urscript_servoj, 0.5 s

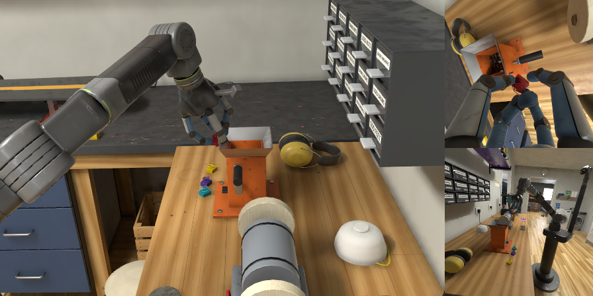R joints -128 -50 -92 65 119 -84 35, 637 -114 255, 37 -4 -93, -88 32 -36, 23, tips 0 -20 148, 30 0 146, 0 19 147, 20 0 104. Camera -11 -864 710, 60 67 -44, 73 -68 -5
servoj([-2.2269, -0.8810, -1.6085, 1.1395, 2.0795, -1.4649, 0.6130])
rq_move(216)
set_thumb([0.000, -0.020, 0.148])
set_index([0.030, 0.000, 0.146])
set_middle([0.000, 0.019, 0.147])
set_ring([0.020, 0.000, 0.104])

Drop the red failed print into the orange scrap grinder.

servoj([-2.5894, -1.0020, -1.6943, 0.7573, 1.8815, -1.3943, 0.2104])
rq_move(241)
set_thumb([0.000, -0.010, 0.143])
set_middle([0.000, 0.004, 0.140])
